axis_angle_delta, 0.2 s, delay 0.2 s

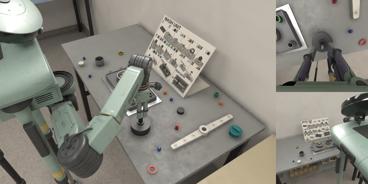R 505 -158 120, 0 0 -100, -27 -96 0, 36. Base. Camera 189 -690 824, 36 63 -69, 87 -50 0

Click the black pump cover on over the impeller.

position: 0.1 0.0 -3.9
base: 0.0 0.0 0.0
